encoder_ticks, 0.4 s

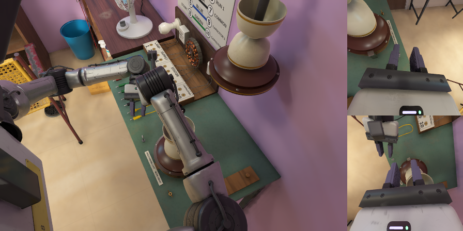R joints 79 0 -75 96 68 -77 11, 453 197 292, 17 48 -86, 98 -16 10, 28. L joints 20 49 -22 102 115 -97 100, 393 265 150, -39 -78 -48, -90 43 3, 28. Torso joints 324. Base. Camera 308 -250 866, 23 52 -83, 90 -43 -2
2946,2045,1195,3135,2826,1168,2168,28,2274,2604,1802,3213,3353,942,3188,28,324,0,0,2048

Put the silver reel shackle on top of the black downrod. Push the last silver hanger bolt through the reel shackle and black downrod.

2871,1986,1104,3116,2750,1109,2371,28,2201,2649,1927,3251,3571,986,3233,28,324,0,0,2048
